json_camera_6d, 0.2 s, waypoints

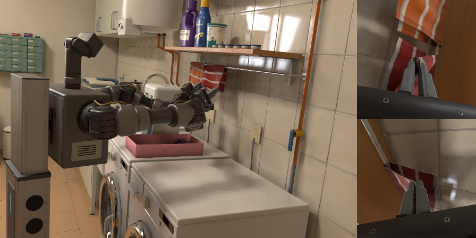R 190 -147 1815, 66 -55 51, 43 84 34, 2. L 119 -189 1960, 59 -54 60, -42 -84 -34, 8. Base. Camera 1375, 8 -98 -18
{"right": {"position": [0.190, -0.147, 1.815], "rotation": [0.616, 0.010, -0.788, 0.426, 0.837, 0.344], "gripper": 0.002}, "left": {"position": [0.119, -0.189, 1.960], "rotation": [-0.690, 0.052, 0.722, -0.423, -0.838, -0.344], "gripper": 0.008}, "base": [0.000, 0.000, 0.000]}

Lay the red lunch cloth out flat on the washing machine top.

{"right": {"position": [0.187, -0.151, 1.805], "rotation": [0.650, 0.025, -0.759, 0.386, 0.850, 0.359], "gripper": 0.003}, "left": {"position": [0.109, -0.191, 1.948], "rotation": [-0.667, 0.004, 0.745, -0.389, -0.854, -0.344], "gripper": 0.004}, "base": [0.000, 0.000, 0.000]}
